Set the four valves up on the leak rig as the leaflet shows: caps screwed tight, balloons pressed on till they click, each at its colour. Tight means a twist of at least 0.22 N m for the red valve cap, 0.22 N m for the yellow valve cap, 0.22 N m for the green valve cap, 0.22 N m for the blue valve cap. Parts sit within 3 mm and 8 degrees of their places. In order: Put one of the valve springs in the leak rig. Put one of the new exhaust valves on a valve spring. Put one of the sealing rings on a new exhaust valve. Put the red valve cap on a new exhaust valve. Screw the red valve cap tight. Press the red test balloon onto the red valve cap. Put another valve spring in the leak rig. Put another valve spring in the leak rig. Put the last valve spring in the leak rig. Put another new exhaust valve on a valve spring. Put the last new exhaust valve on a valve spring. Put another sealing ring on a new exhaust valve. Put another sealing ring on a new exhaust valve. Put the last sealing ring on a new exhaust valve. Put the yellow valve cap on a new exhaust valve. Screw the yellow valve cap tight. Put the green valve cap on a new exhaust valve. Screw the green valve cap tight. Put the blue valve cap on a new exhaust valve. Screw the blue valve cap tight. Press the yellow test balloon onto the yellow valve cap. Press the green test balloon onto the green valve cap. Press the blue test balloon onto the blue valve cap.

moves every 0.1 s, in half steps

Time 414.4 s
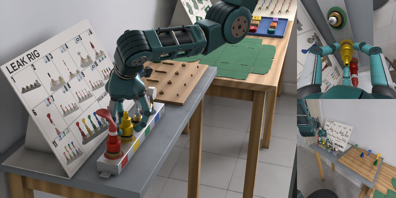C525 R487635502500600500543500410040t500472652i524514653m475514653e551573520

R498500499500424500500
R500500500500424500500
R502500501499426502500
R500500500499426502500
R500500500500426500500
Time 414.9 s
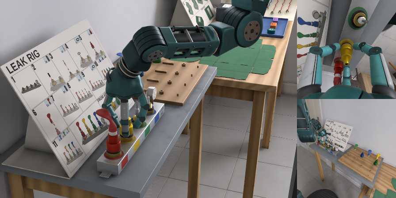C525 R487635502500600500590500456040t500472652i524514653m475514653e560577526

R499500502500426500500
R499500502498426499500
R499500502500430500500
R498500499499456502500
R500500500499482502500
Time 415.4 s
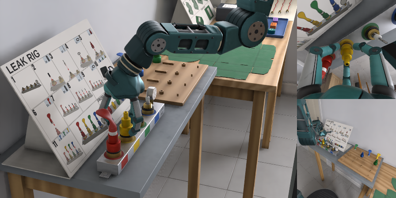C525 R486635502500600501599500511040t500472652i524514653m475514653e564579531

hold
hold
Rt500503500i497498500m503498500
Rt500505500i495497500m505497500
Rt500505500
Rt500505500i495497500m502499500
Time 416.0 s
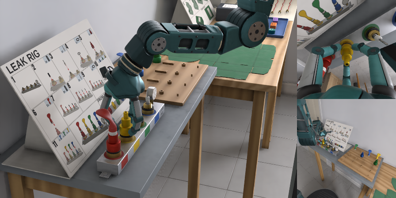C525 R486635502500600500599500514033t500476652i521512653m478513653e565579531

Rt500505500i499500500m501500499
Rt500503499i495497498m506496498
Rt500511495i484491492m517490492
Rt500518490i475486485m527485485
Rt500521489i472484482m529484482
Ri473485483
Rt500519490m528484483
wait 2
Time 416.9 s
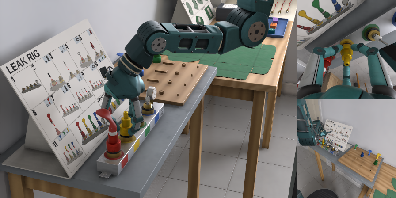C525 R486635502500600500599500514028t500479652i519511652m480512653e565579531

R502500501500530500500
R502500501500558500500
R502500501500574500500
R502500501501576498500
R502500501501576498500
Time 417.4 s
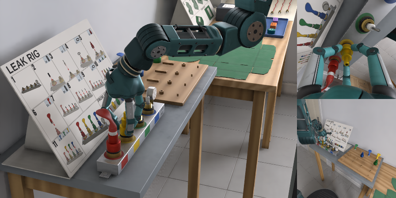C525 R486635502500600500595500468028t500479652i519511652m480512653e562578528

R502500501500574500500
R502500501500574500500
R500500500500574500500
R501500498501574498500
R501500498500574500500
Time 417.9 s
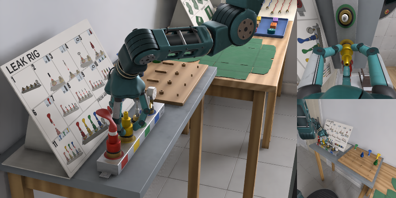C525 R487635502500600500556500417028t500479651i519511652m480512653e553574521

R500500500500574500500
R500500500500574500500
R500500500501576498500
R500500500501570498500
R500500500500544500500
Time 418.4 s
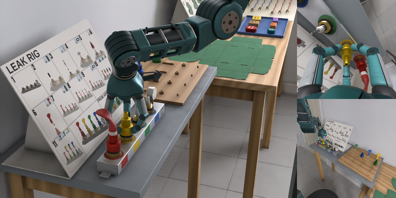C525 R487635502500600500499500400027t500479651i519511652m480512653e543568516

R500500500500518500500
Ri473486484
Ri473486484
Ri473486484
Ri474486484
Ri473486484
R498500499i473486484
Ri473486484
Ri473486484m528485483
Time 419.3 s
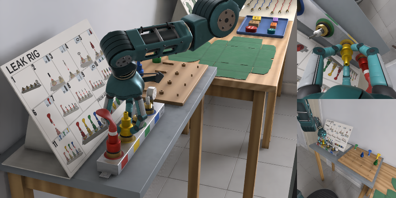C525 R487635502500600500486500401027t500479651i519511652m480512653e541568516

Ri473487484m528485483
Ri473487484m528485483
Rt500510496i486493493m515492493
Rt500501500i499500500m501500500
Rt500499500i501500500m499500500
Rt500499500i501501500m499501500
Rt500498499i501501499m499501499
Rt500498499i502501499m498501499
Rt500497500i502501500m497502500
Rt500498500i502501500
hold
Rt500499500
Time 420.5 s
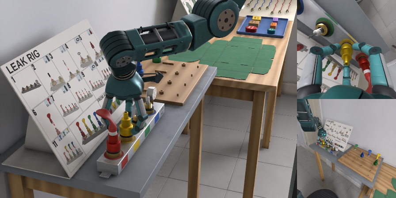C525 R487635502500600500486500401038t500474652i523513652m475514653e541567516

R500500500500484500500t500498501
R500500500500456500500
R500500500500434500500i501501501
R502500501500426500500
R502500501500426500500
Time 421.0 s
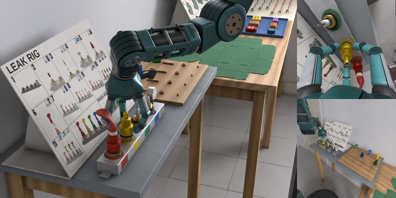C525 R486635502500600500525500403040t500472653i525514653m475514653e547571518

R500500500500426500500
R500500500499426502500
R500500500499426502500
R499502502500426500500
R499500502500426500500
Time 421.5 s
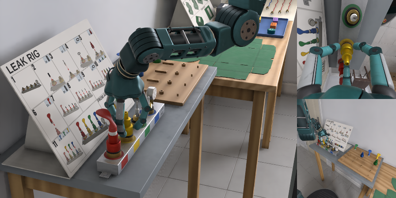C525 R486635502500600500575500434041t500472653i525514653m475514653e557576524

R500500500500426500500
R499500502499426502500
R499500502499426502500
R502500501498426499500
R500500500500440500500
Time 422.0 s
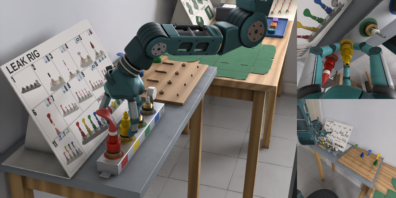C525 R486635502501600500600499500041t500472653i525514653m475514653e564579530

R497500501499468502500
hold
hold
hold
Rt500505500i495497500m505497500
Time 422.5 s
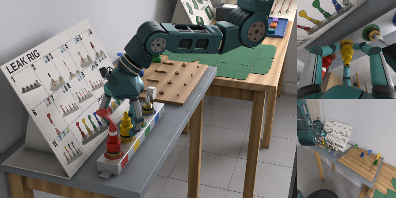C525 R486635502500600500599500514041t500472653i525514653m475514653e564579531

hold
Rt500505500i494497500
Rt500505500i494497500m501500500
Rt500505500i499499499
Rt500504498i493496496m507496497
Rt500511495i483490491m517490492
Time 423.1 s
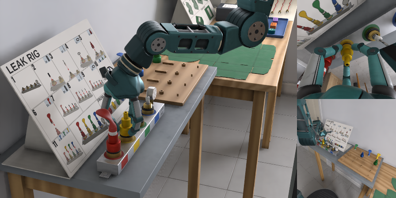C525 R486635502500600500599500514031t500478653i521512653m478513653e564579531

Rt500515492i478487488m523487488
hold
Ri478488488
Rt500515493i478488488
Ri477487488m522487488
Ri477487487m523487487
Rt500516492i476487487
Ri476487486m524487486
Ri475486486m524486486
Rt500517492m525486486
R502498501i474486485
Rt500518491i474486485m526486485
Ri473486484m526486485
Ri473485484m527485485
Rt500519490i472485483m527485484
R502498501500504500500i472485483m528485483
R502498501500530500500i472485483m528485483
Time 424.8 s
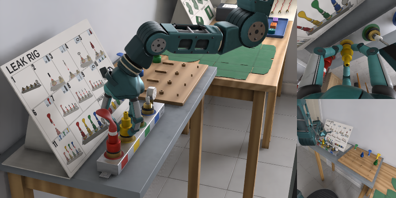C525 R486635502500600500599500511028t500479652i520511652m479512652e565579531

R504498502501556498500
R502498501500572500500
R503498499500574500500
R503498499500576500500t500520490i472485483m528485484
R503498499500576500500i472485483m528485484
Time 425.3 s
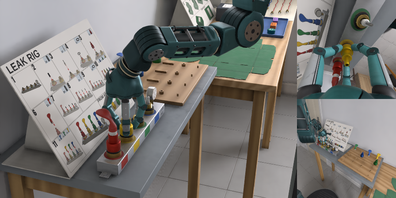C525 R486635502500600500587500450028t500479652i520511652m480512652e560577527

R503498499501576498500i472485483m528485484
R503498499501574498500i472485483m528485484
R503498499500574500500i472485483m528485483
R503498499500574500500i472485483m528485483
R503498499501574498500i472485483m528486483
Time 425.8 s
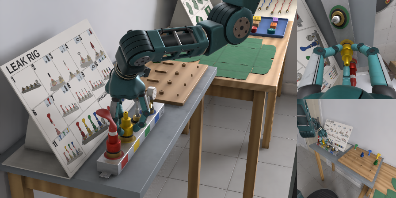C525 R487635502500600500538500408028t500479652i520511652m480512652e552573520

R503498499501574498500i472485483m528486483
R501498498500574500500i472485483m528486483
R501498498500570500500i472485483m528486483
R501498498500546500500i472485483m528486483
Ri472485483m528486483
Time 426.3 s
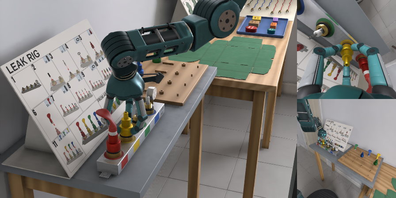C525 R487635502500600500486500401028t500480652i520511652m480512652e542568516

Ri471485483m528486483
Ri471485483m528486483
Rt500515493i478489489m522489489
Rt500505498i492496497m508496497
Rt500499500i501500500m499500500
Rt500499500
Rt500499500i501501500m499501500
Rt500498499i501501499m499501499
Rt500496499i503502499m497502499
hold
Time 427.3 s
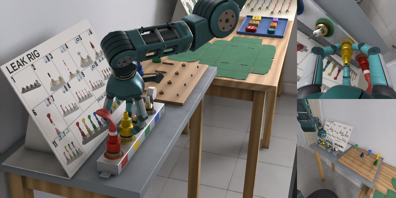C525 R487635502500600500486500401035t500475652i522513652m477513652e542568516

Rm498501500
Rt500499501
Rt500499501
hold
R500500500500496500500
R500500500500472500500
R500500500500444500500
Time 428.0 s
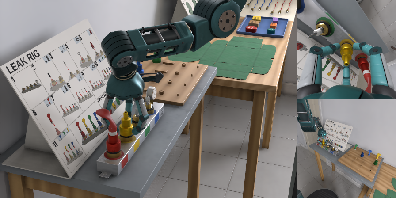C525 R487635502500600500493500400040t500472652i525514652m475514652e543568516

R501500503500428500500t500499500
R501500503500426500500
R500500500500426500500
R500500500500424500500
R500500500500424500500
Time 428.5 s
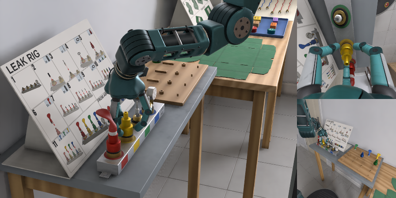C525 R487635502500600500549500413041t500471652i525514652m475514652e553574521

R500500500500426500500
R500500500499426502500
R502500501499426502500
R501500503499426502500
R499500502500426500500
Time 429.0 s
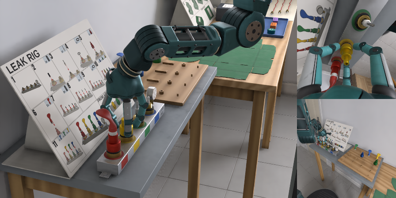C525 R487635502500600500595500468041t500471652i525514652m475514652e562578527

R500500500500426500500
R500500500500432500500
R497500501499456502500
hold
R500500500500496500500
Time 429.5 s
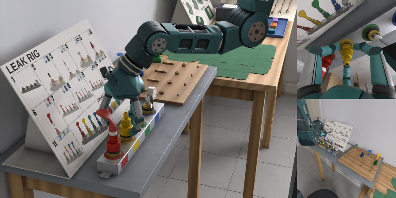C525 R486635502500600500599500513041t500471652i525514652m475514652e565579531

hold
hold
Rt500503500i498499500m502499500
Rt500505500i496498500m504498500
hold
Rt500505500i496498500m504498500
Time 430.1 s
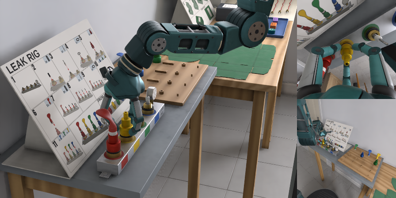C525 R486635502500600500599500514034t500475652i522513652m478513652e564579531

Rt500505500i496498500m504498500
Rt500501500i499500500m501500500
Rt500507496i490494495m510494495
Rt500515492i480489489m520489489
Rt500521489i474485484m526485484
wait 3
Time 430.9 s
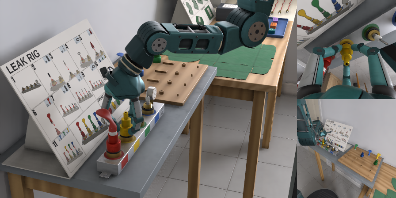C525 R486635502500600500599500514028t500479651i519511652m480511651e565579531

R499500502500530500500
R499500502498560499500
R500500500500574500500
R500500500501574498500
R500500500501574498500
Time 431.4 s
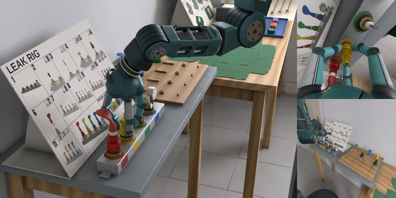C525 R487635502500600500593500463028t500479651i519511652m481511651e562578528

R500500500500576500500
R500500500500576500500
R500500500501574498500
R500500500501574498500
R500500500500574500500
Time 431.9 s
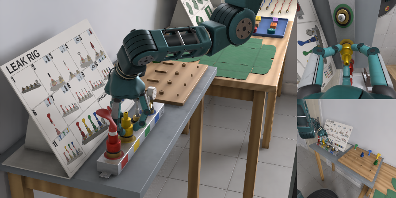C525 R487635502500600500550500413027t500479651i519511652m481511651e553574521

R499500502500574500500
R499500502498574499500
R499500502499574497500
R501500503501570498500
R501500503501546498500
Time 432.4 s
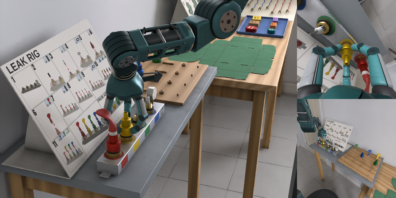C525 R487635502500600500489500401027t500479651i519511652m481511651e543568516

hold
hold
hold
Rt500510496i487492494m513493494
Rt500499500i499500500m501500500
Ri501500500m499500500
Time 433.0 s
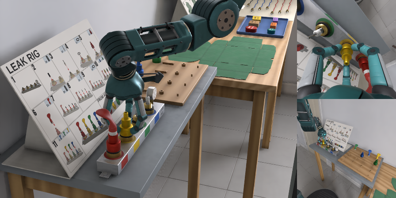C525 R487635502500600500486500401029t500478651i520512652m480512652e541567516

Rt500498500i501501500m499501500
Ri501501499m499501499
Rt500498500
Ri501501500
Rm499500500
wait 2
R501500498499484502500
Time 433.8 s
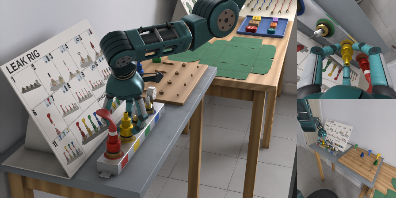C525 R487635502500600500486500401035t500475652i523513652m477513651e541568516

R499500497499456502500
R500500500500434500500t500499500
R500500500500428500500t500498500i501501500
R500500500500426500500t500497501m499501501
R500500500500426500500
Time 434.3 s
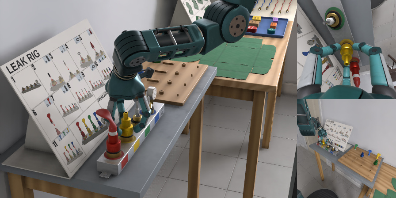C525 R487635502500600500537500407037t500473652i523514652m477514652e550572519

R500500500500426500500
R500500500499426502500
R500500500499426502500i501500500
R499500502499426502500
R499500502500426500500
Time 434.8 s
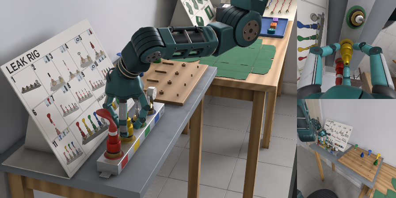C525 R487635502500600500586500450040t500472653i524514652m476514652e559577525

R499500502500426500500
R500500500500424500500
R500500500499424502500
R502500501499442502500
R499498502499470502500
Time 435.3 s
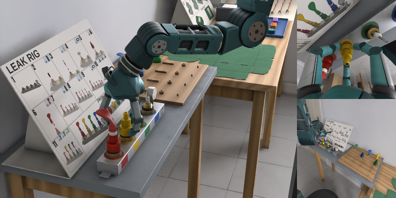C525 R486635502500600500599500510040t500472653i524514652m476514652e564579530

hold
hold
hold
hold
Rt500503500i498499500m502499500
Rt500505500i496498500m504498500
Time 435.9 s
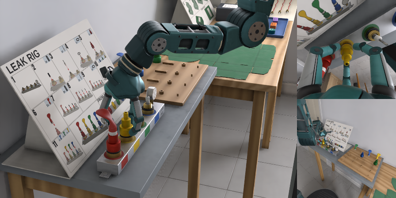C525 R486635502499600500599501514039t500472653i524514652m476514652e565579531

Rt500505500m504498500
Rt500505500i496498500m504497500
Rt500505500i496498500m500500499
Rt500501499i499500500m502499499
Rt500508496i490494495m512493495
Rt500515493i482490490m520488490
Rt500516493i481489490m521488490
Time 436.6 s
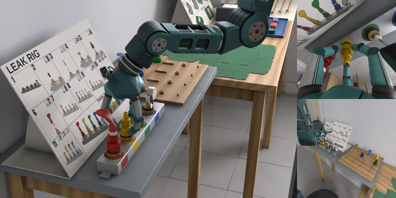C525 R486635502500600500599500514029t500478652i520511652m479512652e565579531

Ri482490491m519489490
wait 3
R500502500
hold
hold
R502502501501528498500t500517491i479488488m523487487
R502502501501558498500t500515493i482490491m520488490
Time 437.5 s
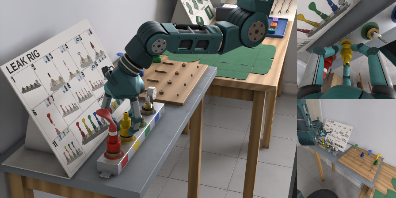C525 R486635502500600500600500507028t500479652i519511651m480512652e564579530

R502504501500574500500t500514493i484491491m519489490
R502502501500576500500t500516493i481489490m521488489
R502502501500576500500t500518491i478488487m523486486
R500502500500576500500t500520490i476487486m526485485
R500502500500574500500
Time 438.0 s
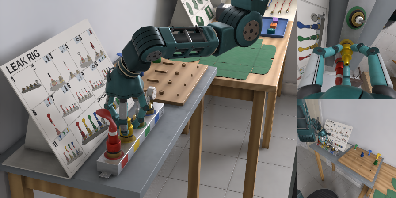C525 R487635502500600499580500439027t500479652i519511651m480511652e559577525

R501502498501574498500
R501502498501576498500
R500502500501576498500
R500502500500576500500
R500502500500576500500
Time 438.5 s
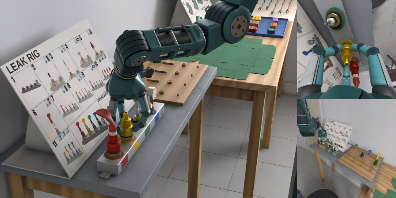C525 R487635502499600500527500404027t500480651i518511651m480512652e549572519

R500502500501576498500
R498502499501572498500
R499504502501550498500
hold
hold
